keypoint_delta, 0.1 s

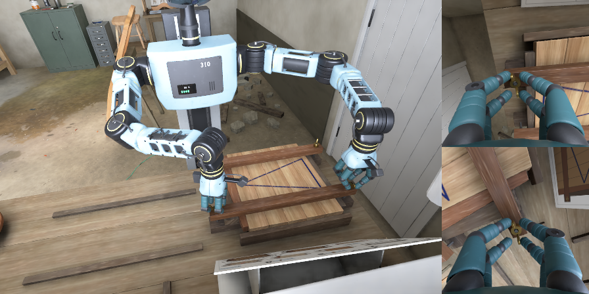R -48 567 446, 0 100 1, -21 1 -98, 11, tips 19 -13 131, 19 14 131, -19 16 131, -19 -14 131. L 365 568 518, 0 100 0, -100 0 -7, 12, tips 18 14 131, 19 -15 131, -19 -13 131, -19 14 131. Base. Camera 676, -4 62 78, 100 6 0

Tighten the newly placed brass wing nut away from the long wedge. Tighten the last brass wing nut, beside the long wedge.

R499500500513501487488500511t500501499i500500500m500495499r500500500 L500500501509500515492500483i500503499m500501500r500497499 B500500500
